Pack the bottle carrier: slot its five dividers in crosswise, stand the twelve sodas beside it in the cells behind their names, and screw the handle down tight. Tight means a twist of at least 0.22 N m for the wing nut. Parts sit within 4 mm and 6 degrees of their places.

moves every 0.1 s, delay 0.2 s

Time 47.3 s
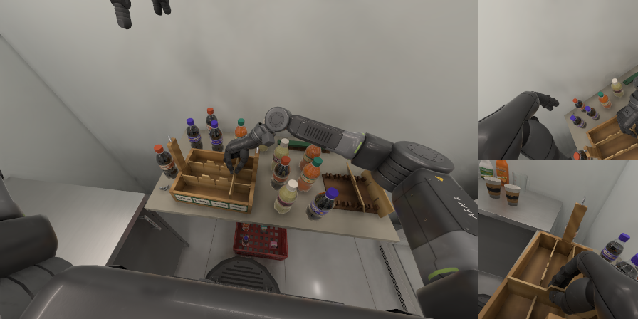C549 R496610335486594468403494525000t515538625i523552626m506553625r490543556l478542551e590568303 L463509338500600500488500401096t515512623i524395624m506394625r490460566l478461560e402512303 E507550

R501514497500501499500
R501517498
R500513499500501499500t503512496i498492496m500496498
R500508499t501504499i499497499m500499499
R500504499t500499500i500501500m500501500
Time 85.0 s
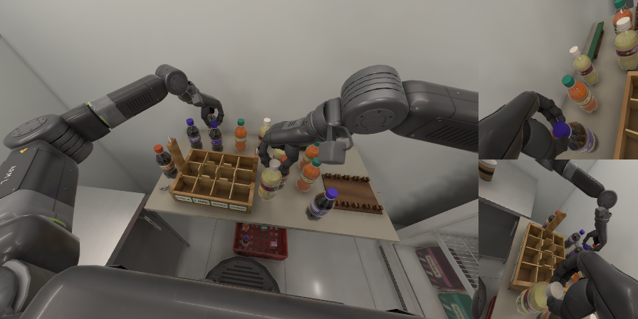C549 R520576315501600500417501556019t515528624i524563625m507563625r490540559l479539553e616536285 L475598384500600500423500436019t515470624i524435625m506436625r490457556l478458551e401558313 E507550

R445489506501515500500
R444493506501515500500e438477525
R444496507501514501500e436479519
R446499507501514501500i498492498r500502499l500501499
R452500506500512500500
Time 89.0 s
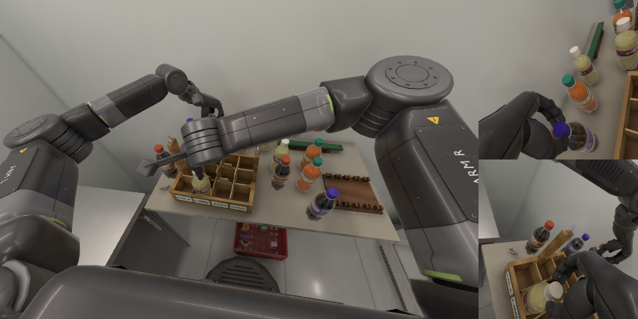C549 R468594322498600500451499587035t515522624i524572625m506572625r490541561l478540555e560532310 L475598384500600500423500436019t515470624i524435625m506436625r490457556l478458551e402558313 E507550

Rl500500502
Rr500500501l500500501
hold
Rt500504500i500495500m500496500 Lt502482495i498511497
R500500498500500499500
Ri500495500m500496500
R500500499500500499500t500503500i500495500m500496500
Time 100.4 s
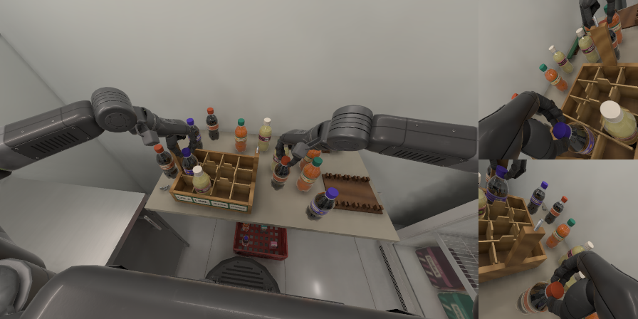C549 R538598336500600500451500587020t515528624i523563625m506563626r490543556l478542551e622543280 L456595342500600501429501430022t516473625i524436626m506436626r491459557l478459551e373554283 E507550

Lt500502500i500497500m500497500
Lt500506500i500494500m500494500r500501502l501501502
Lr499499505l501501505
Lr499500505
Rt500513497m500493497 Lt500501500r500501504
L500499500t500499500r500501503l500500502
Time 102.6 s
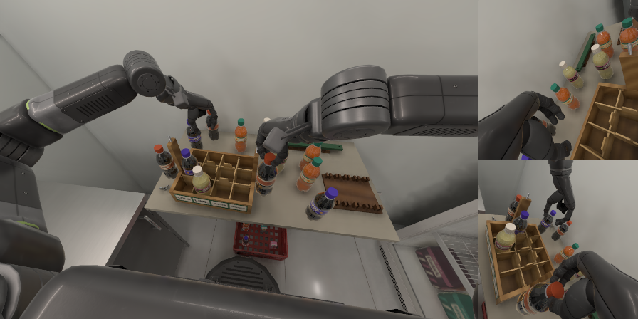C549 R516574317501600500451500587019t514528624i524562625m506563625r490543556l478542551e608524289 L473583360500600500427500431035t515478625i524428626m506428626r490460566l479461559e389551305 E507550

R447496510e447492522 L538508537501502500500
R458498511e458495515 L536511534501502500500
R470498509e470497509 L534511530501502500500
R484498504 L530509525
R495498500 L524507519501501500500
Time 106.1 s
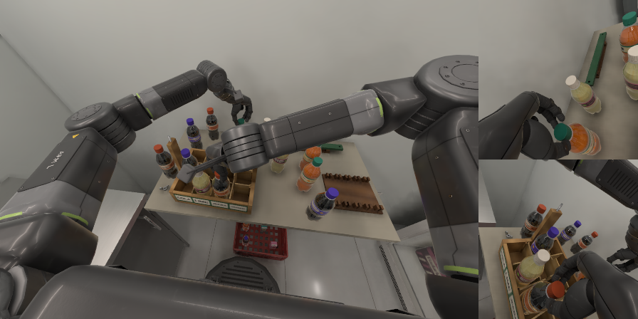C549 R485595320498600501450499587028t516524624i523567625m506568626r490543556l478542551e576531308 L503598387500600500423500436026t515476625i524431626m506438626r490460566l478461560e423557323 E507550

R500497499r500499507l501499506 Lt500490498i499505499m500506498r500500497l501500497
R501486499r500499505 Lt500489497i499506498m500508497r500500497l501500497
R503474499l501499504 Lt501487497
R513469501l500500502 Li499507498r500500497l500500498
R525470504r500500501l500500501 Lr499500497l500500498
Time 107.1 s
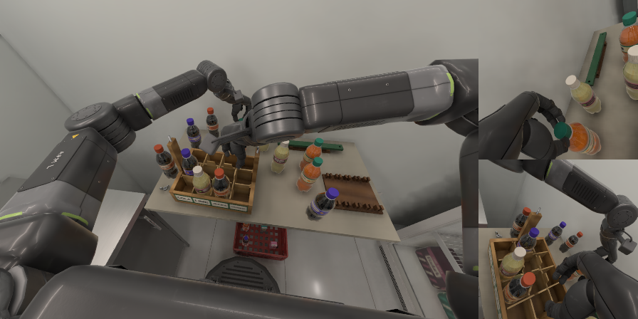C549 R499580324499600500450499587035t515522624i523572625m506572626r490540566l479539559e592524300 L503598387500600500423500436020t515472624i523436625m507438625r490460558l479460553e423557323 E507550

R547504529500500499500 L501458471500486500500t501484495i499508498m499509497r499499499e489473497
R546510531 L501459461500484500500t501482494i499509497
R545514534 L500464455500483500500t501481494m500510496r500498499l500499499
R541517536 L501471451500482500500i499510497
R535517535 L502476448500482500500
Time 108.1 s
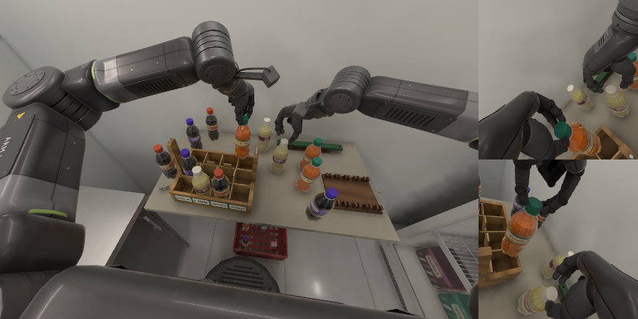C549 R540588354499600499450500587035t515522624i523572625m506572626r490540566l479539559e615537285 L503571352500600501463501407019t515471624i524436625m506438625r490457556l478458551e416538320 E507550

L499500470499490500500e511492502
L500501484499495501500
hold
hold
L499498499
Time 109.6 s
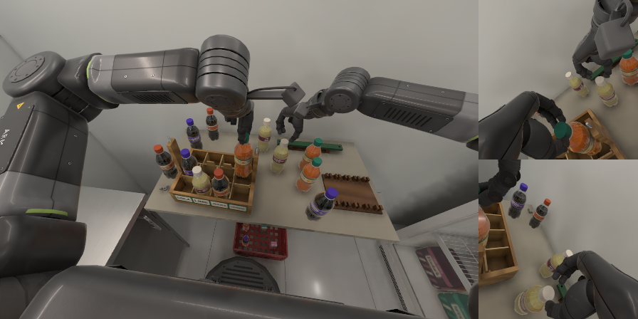C549 R540589356499600500450500587035t515522624i523572625m506572626r490540566l479539559e615537286 L503571335500600500482500402019t515471624i524436625m506438625r490457556l478458551e420533321 E507550

L501528496501500500500
R499500499 L501529498
R499507499500500499500 L500531498
R498515500t500503500i500497500m500496500 L499532497e499517502
R498520500t500505500i500495500m500495500 L498529498t503482495i498510497e498516501
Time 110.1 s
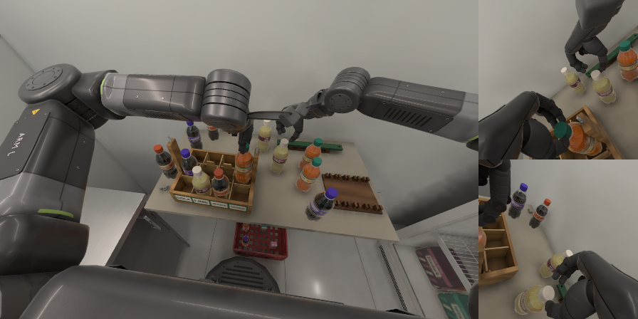C549 R540589356499600500450500587035t515522624i523572625m506572626r490540566l479539559e615537286 L503580334499600501482501402019t515471624i524436625m506438625r490457556l478458551e421539322 E507550

R499519500m500494500 L498523499t502486496i498508498m500507497e500511500
R500513500t499504500i500495500m500494500 L499513499t500495499i499503499m500502499
R500506499t499504500i500495500m500494500 L499505498t499500500i500499500m500499500
Rt500501500i500495500m500499499 Lt499501500m500499500
Rt500499500i500495500 Lt500501500i500498500m500498500
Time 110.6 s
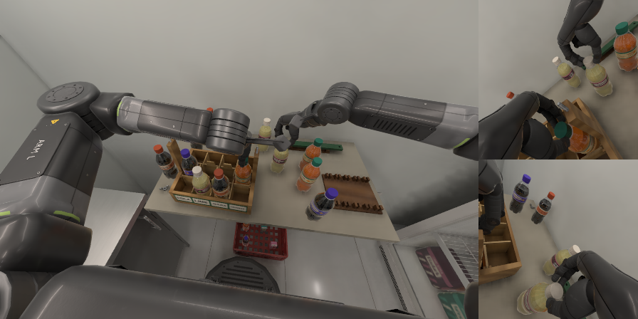C549 R540597356500600500450500587025t515526624i523567625m506566626r490540566l479539559e614541287 L503595333499600501482501402020t516472624i524436625m506438625r490457556l478458551e421546323 E507550

Rt500504499i500499500m500497499 Lt500502500i500498500m500498500
Rt501512497i500496498m500493498r500500498l500500498 Lt500505500i500494500m500493500r500501501l500501501
Rt501514496m500493498r500500497 Lm500491500r500501502
Rt501514496i499494498m500492497l501500497 Lt500503500i500497500m500494500r500502506l501502505
Rt501514496r500500497 Lm500498500r500501504l500501503
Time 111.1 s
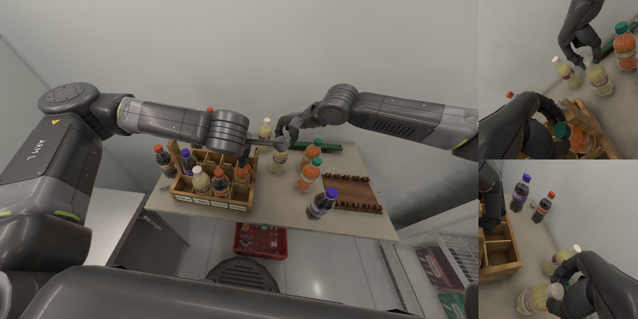C549 R540598356500600500450500587021t515527624i524563626m506564625r490540566l479539559e614541287 L503595333500600501482501402027t515475624i524432625m506434625r490457556l478458551e420546323 E507550

R500500499r500500497l501501498 Lr500501507l501502506
Rl500500498 Lm500501500
Rr500500497l500500498 L500499499r500501504l501501504
Rt501515496i499493498m500491497l500500498
Rt501517495i499492497m500490496r500501497l500501498 Lr500500501
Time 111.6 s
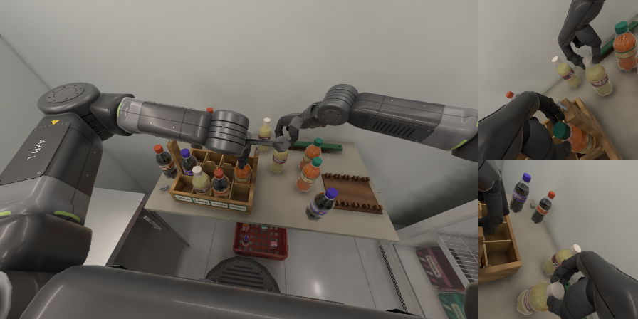C549 R540598356500600500450500587020t516528624i524563625m506564625r490540561l479540555e614541287 L503595333500600501482501402035t515478624i524429625m506428625r490459564l479461557e420546323 E507550

Rt501519494i499491497m500489496l500501498
Rr499501498l500501498 L499493498
Rr499501498 L498482498
Rl500501499 L494475502500502500500
L488475509500505500500
R498491499r500502499 L480480519500509500500
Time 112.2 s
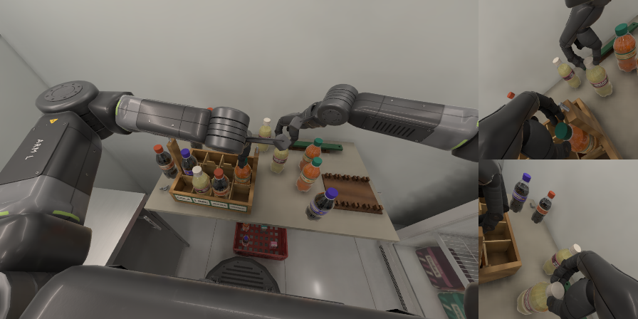C549 R540598357500600500450500587019t516528624i524562625m507564625r490541557l479541552e614541287 L503593333499600501482501402034t515478624i524429625m506428625r490460566l479461559e420545323 E507550

R495477499 L471484527500512500500
R487462498 L463487533500513499500
R476453496 L457490536500514499500
R464451494e479473513 L456494537500514500500e460506473
R456454495500501500500e471472517 L456498538500514500500e466506476
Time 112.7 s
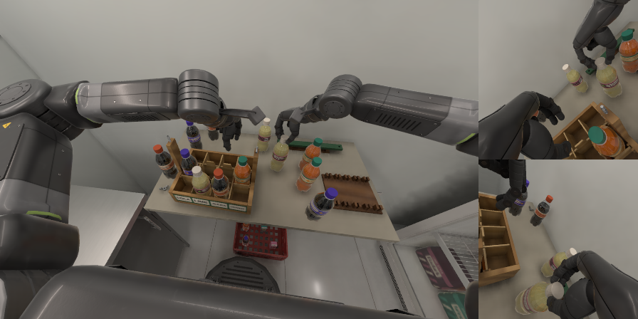C549 R538591356500600500450500587019t515528624i524562625m507564626r490543556l478542551e613538287 L492583344500600501467501406034t515478624i524429625m506429625r490460566l479461559e404543315 E507550

R452462494e467475519 L458500538500514500500e475507480
R450469492e464478519 L460502539500514500500e482508485
R447476490e461480518 L461504540501514500500e488508490
R443485488e457484518 L463508540501514500500e495509495
R441492485e454486517 L464511540501514500500
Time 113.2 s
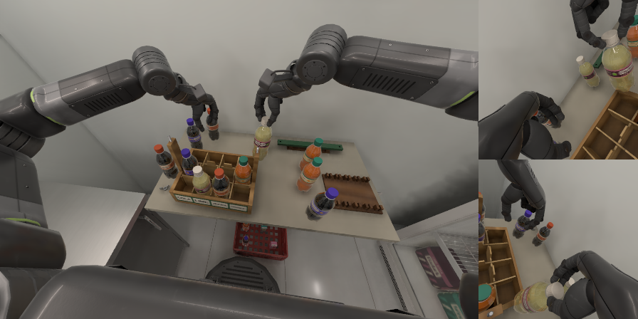C549 R518571354500600500451500587019t515528624i524562625m507564626r490543556l478542551e600526296 L471582364500600500445500416034t515478624i524429625m506429625r490460566l479461559e390546305 E507550

R441497483 L466514538500514500500
R445501481 L471512533500512500500
R448504478 L477508526501510501500
R456504479 L486504515501506501500
R465504481e467496504 L495500506
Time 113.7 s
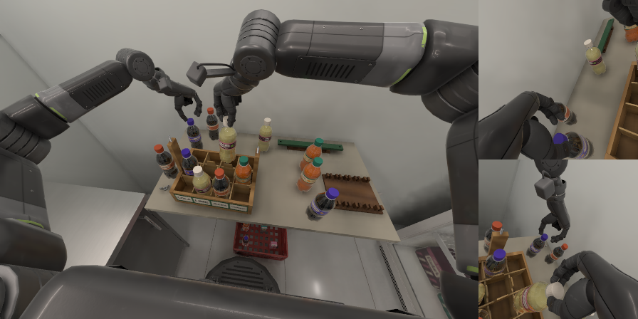C549 R488568347501600499451501587019t515528624i524562625m507564626r490543556l478542551e578519304 L454588383501600499427500431034t515478624i524429625m506429625r490460566l479461559e391551305 E507550

R477503486e477497502
R490501492e488499501 L501498498
Re495501501
Rt502519494i498491497
hold
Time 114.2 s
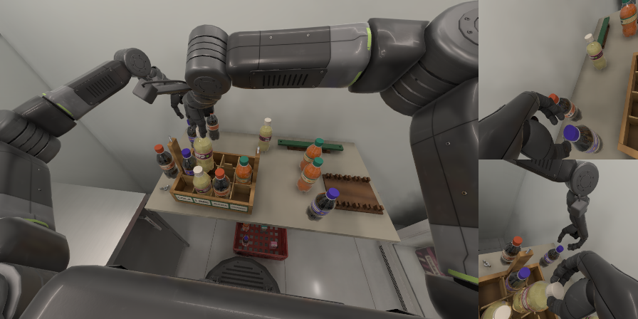C549 R473570339500600500451500587019t515528624i524562625m507564626r490543556l478542551e564518306 L450589388500600500424500435034t515478624i524429625m506429625r490460566l479461559e393551307 E507550

hold
hold
R501497498 L501498499
R502497498
L502498499
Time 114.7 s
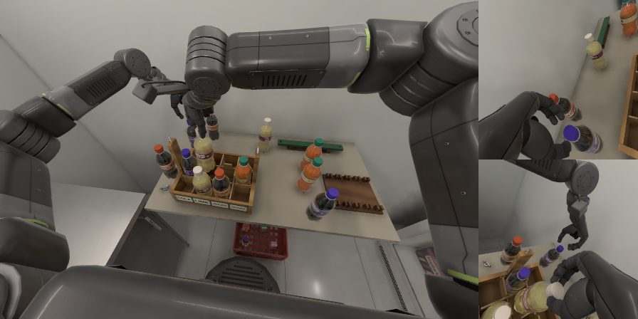C550 R472570340500600500451500587019t516528624i524562625m507564626r490543556l478542551e564518306 L450589388500600500424500435034t515478624i524429625m506429625r490460566l479461559e392552307 E507550

hold
hold
hold
hold
hold
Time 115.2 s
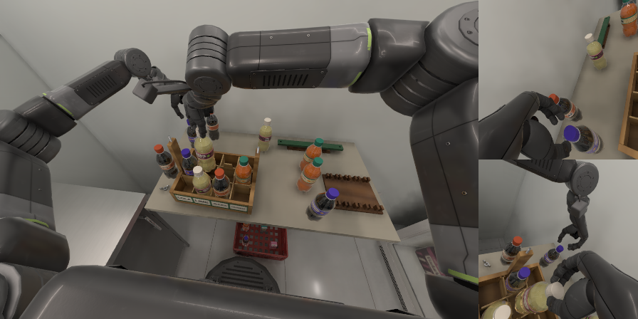C549 R473570339500600500451500587019t516528624i524562625m507564626r490543556l478542551e564518306 L450589388500600500424500435034t515478624i524429625m506429625r490460566l479461559e392551307 E507550

hold
hold
R500504498502500498500
R498511497503500497500
R498518496
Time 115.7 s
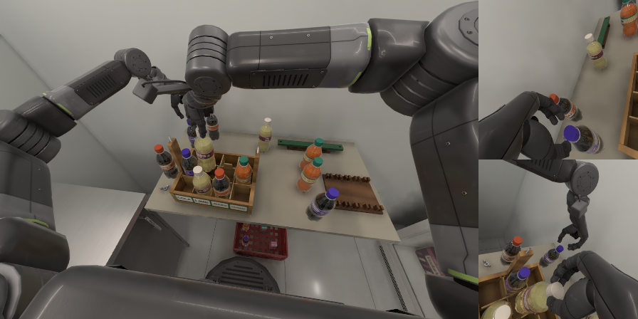C549 R473570339500600500451500587019t516528624i524562625m507564626r490543556l478542551e564518306 L450589388500600500424500435034t515478624i524429625m506429625r490460566l479461559e392551307 E507550

R499521496501500499500
R501523498
R501525499e497511504 L502500499
R501528498e496511504 L502506498
R501529497 L502513498t500497500i500502500m500503500
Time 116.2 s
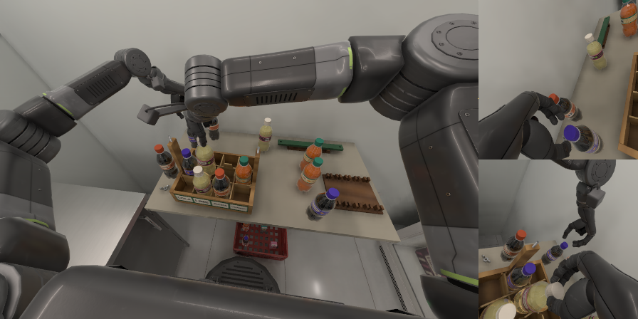C549 R472578339503600502451499587019t516528624i524562625m507564626r490543556l478542551e562521307 L450589388500600500424500435034t515478624i524429625m506429625r490460566l479461559e393551307 E507550

R500525497 L502518497500501500500i500501500m500501500
R500520498t502515496i498493498m499491497 L502518498t500492499i499503500m500504499r500500499l500499499
R501512499t500505499i499498499m500497499 L502512498t500496500i500504500m500505500r500500501l500500501
R501505498t500499500i500501500m500501500 L502506499t500496500i500505500r500500501l500500501
Lt500497500i500505500m500504500r500500501l500500501
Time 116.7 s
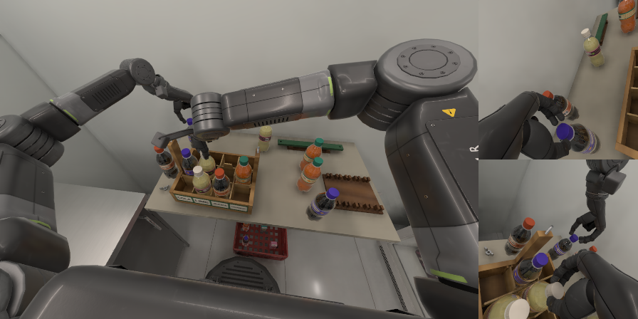C549 R472593339503600502451500587019t516528624i524562625m507564626r490543556l478542551e560527309 L450596387500600500423500436029t515475624i524430625m506430625r490460566l479461559e392554307 E507550

Rt500499500i500502500m500502500 Lt500501500i500505500m500505500
Rt500498500i500502500m500503500 Lt500499500i500501500m500501500
Rt499494500i500506500m500508500r500499501l500499501 Lt501491498i499503499m500503499r500500498l500500499
Ri500507500m500506499r500499502l500500503 Lt502482495i499505498m500505497r500500497l501500497
R501499499t499498500i500505500r500498506l500499504 Lt502478493i499508497m499508496
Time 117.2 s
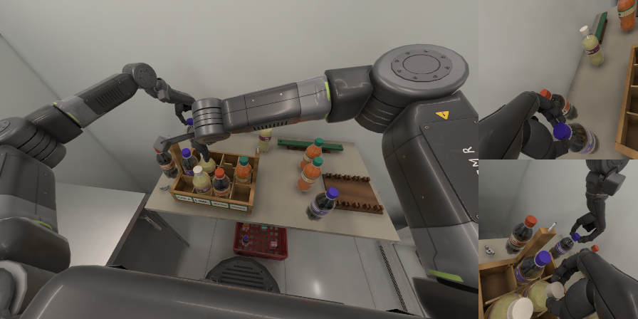C549 R472595339503600503451499587024t516526624i524565625m507566626r490543556l478542551e560528310 L451598388500600500423500436023t515474625i524436626m506436626r490460567l479461560e392555307 E507550

Rt499504500i500498500m500496499r500498509l501498507 Lt502480494m499509496r500500497
R501498499499499502500t500505500i499498500m500498500 Li498510497r500500497l501500497
R500497500498499503500t500509498i499496499m500496499r500500502l501499502
R500497500498500503500t500503500i500497500m500497500r500500502l500500501 Lt501481494r500500497
Rt500503501m500496501l500500501 Lr500500497l500500498
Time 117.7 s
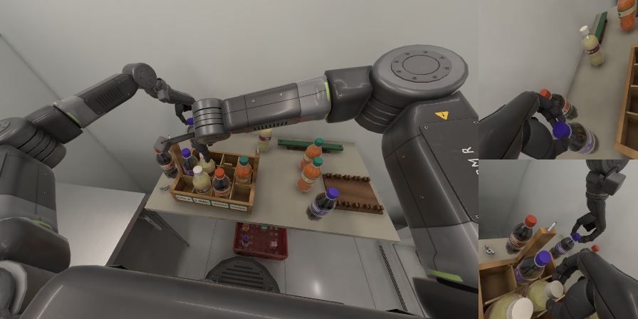C549 R472595339503600502451499587031t515524624i524569625m507570625r490540563l478540557e561529310 L451598388500600500423500436019t515470624i524436625m506436625r490460563l479461557e392555307 E507550

R501498499t500496501i500502501m500497501
Rm500496500 Lr500499497l500500498
Ri500503500m500494500
hold
R501497499t500502500i500499500m500499500 Lr499499499l500499499
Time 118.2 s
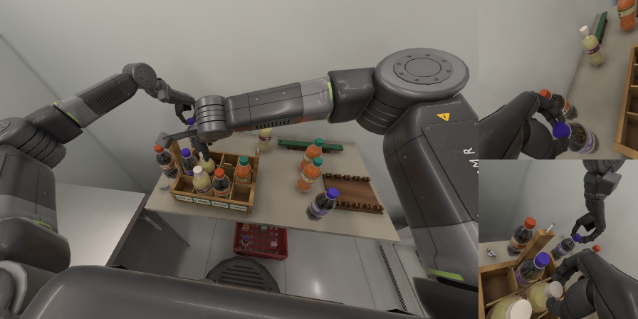C549 R471594339500600500451500587026t515525625i524568625m507565625r490540566l478539560e562529310 L451598388500600500423500436019t515470624i523436625m506436625r491460559l479461553e392555307 E507550

R501495499t500509498i500496499m499498498r500500499l500500499
R501495499t501511498i499495499m499497498r500500497l501500497
Lr500499499l500499499
Rt500507499i500497500m500494498r500500497
Rt500508498i500496499m500493497r500500497l501500498
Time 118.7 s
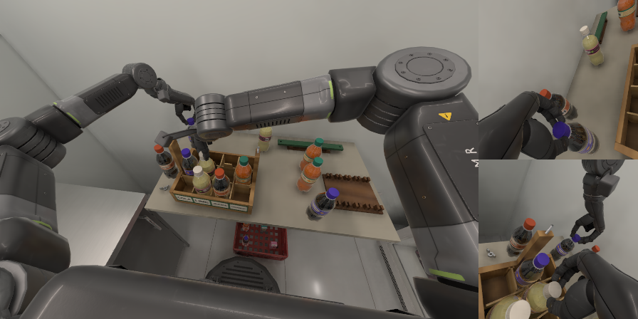C549 R471593339500600500451500587023t515527624i524567625m506563625r490540566l478539559e562529310 L451598388500600500423500436019t515470624i523436625m506436625r490458557l479460552e392555307 E507550

Rt500510498i500495499m500492497l501500498
R503498499500500501500t500514496i499494498m500492496r500500497l500500498
R506498500500500502500t500516495i499494498m500491496r500500497l500500498
R507499500501499502500t500508498i499497499m500496498r500500499l500500499
R506500499t500499500i500501500m500500501r500500502l500500501
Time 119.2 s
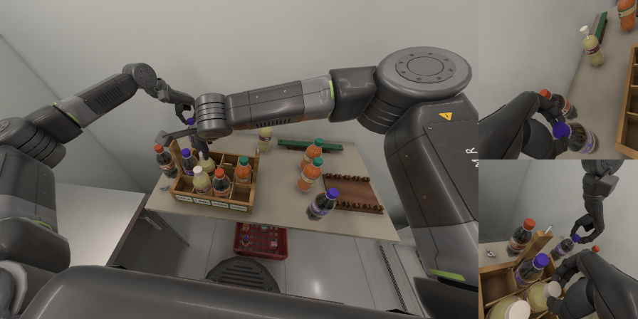C549 R471593339500600500451500587020t516528624i524565625m506562625r490540561l479539555e562529310 L451598388500600500423500436019t515470624i523436625m506436625r490458556l478459551e392555307 E507550

R503501498500500501500t500498500i500501500m500501500r500500502
Rt500498500i500502500m500502500
Rt500498500i500502500m500502499
Rt500497500i500503500m500503500l501500500
Rt500496500i500504500m500509500r500500502l500500502
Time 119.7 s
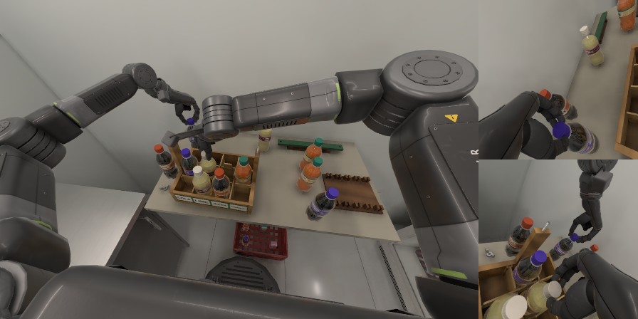C549 R473594339497600501450498587023t515526624i524567624m506563625r490540561l479539555e565530310 L450598388500600500423500436019t515470624i523436625m506436625r490458556l478459551e392555307 E507550

Ri500503501
Rm500505500r500500503l500500503
R501492499 L501491497501501500500
R501480498m500499500r500500502l500500502e499488497 L502476496501502500500
R508471496e507481494 L504460491501504500500
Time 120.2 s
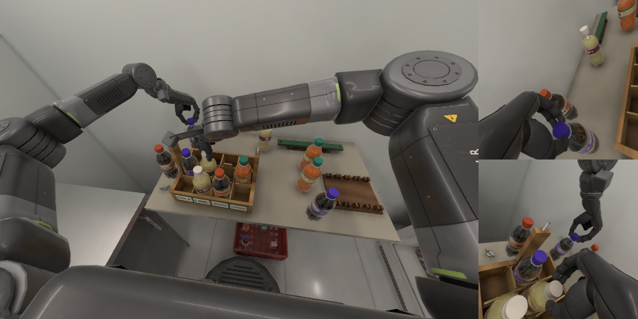C549 R473594339497600500450498587034t515522624i524571625m506572625r490540564l479539557e565530310 L450598388500600500423500436019t515470624i523436625m506436625r490458556l478459551e392555307 E507550

R521469492 L507450484500507500500
R536471489 L511450475500510500500
R547472487500500499500 L515454465500510500500e493483493
R553475487 L516465458500510501500e489487489
R556481488 L512477453500509500500e485494485
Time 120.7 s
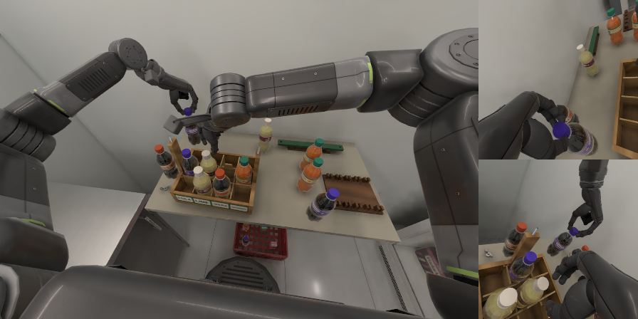C550 R481582337497600501450498587034t515522624i524571626m506571625r490540565l478539559e574523306 L453581382501600501417501444019t515470624i523436625m506436625r490458556l478459551e392549306 E507550

R558487490 L509486454499508500500e484497483
R558492491 L507493461499506500500t500481494i499510497r500499500l500499500
R559498493e550507468 L506496472499504500500
R559503498499500499500 L504497486
R559509501 L502498496500501500500
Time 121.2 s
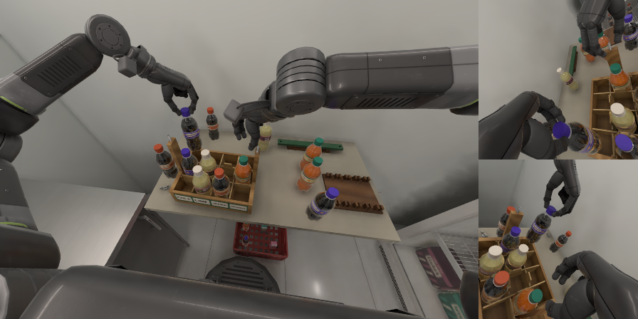C549 R508573332498600501450498587034t515522624i524571625m506571625r490540565l478539559e599520294 L458570361500600501410500456019t514470624i523436625m506436625r490458556l478459551e384545299 E507550

R557515502500500499500
R555519502500500499500
R555520503e531520464 L501498498
R555522502 Lt503481494
R553521501500500499500
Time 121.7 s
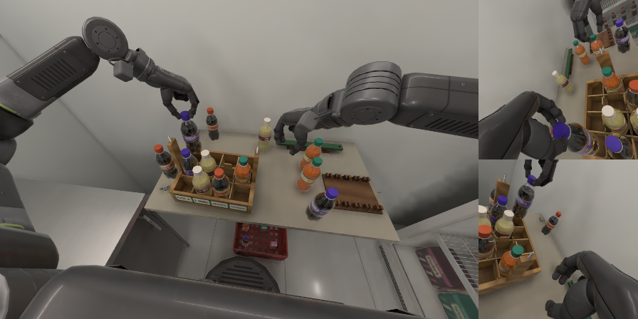C549 R536579333499600501450499587034t515522624i524571626m506571625r490540565l478539559e621530277 L458570358500600501409500458019t513470624i524436625m506436625r490457556l478458551e383545298 E507550

R547519500
R537513501
R523507501
R510502500
R502500499
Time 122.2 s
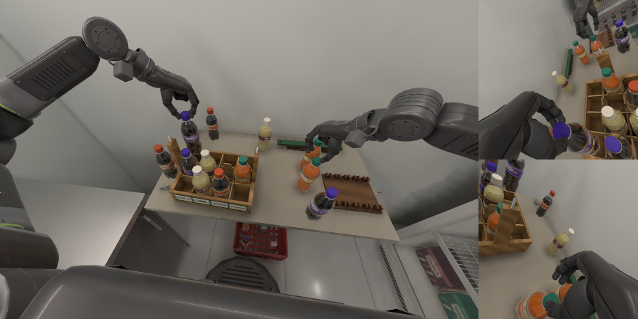C549 R560589334500600500450500587034t515522624i524571626m506571625r490540565l478539559e631539260 L458570358500600501409500458019t514470624i524436625m506436625r490457556l478458551e383545298 E507550

hold
hold
hold
hold
hold
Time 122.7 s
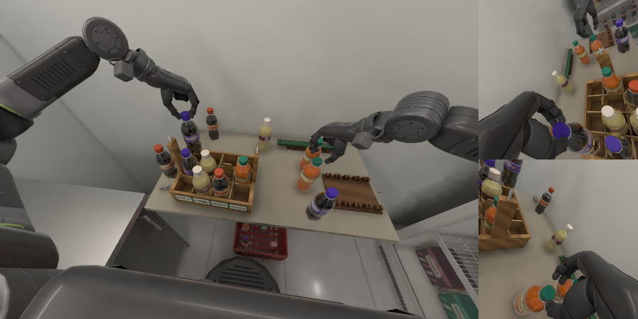C549 R563590334500600500450500587034t515522624i524571626m506571625r490540565l478539559e632540259 L458570358500600501409500458019t514470624i524436625m506436625r490457556l478458551e383545298 E507550

hold
Lt504481494
hold
L500503500
L501510501501500499500
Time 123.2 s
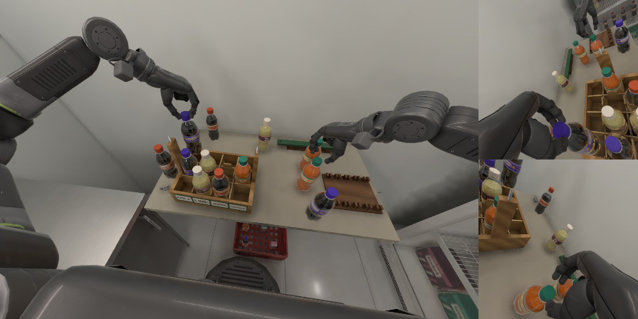C549 R563590334500600500450500587034t515522624i524571626m506571625r490540565l478539559e632540259 L458570358500600501409500458019t514470624i524436625m506436625r490457556l478458551e383545298 E507550

L501517500
L501521499
L501524499
L501526499
R500505499 L501528499
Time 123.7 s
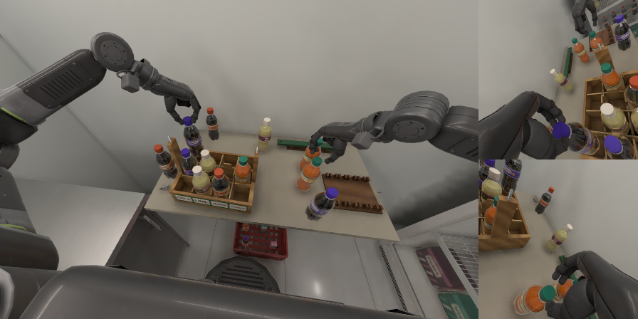C549 R563590334500600500450500587034t515522624i524571626m506571625r490540565l478539559e632540259 L459577359501600502409501458019t515471624i524436625m506436625r490457556l478458551e382548297 E507550

R500511500t500502500i500497500m500498500 L501528499
R500515500t500504500i500495500m500495500 L501526498
R500514500t500504500i500495500 L500521498t501485496i499508498m500507498
R500511499t500504500i500494500m500495500 L500514497t500494498i499503499m500503499
R500505499t500504500i500495500m500495500 L500506498t500501500i500499500m500499500
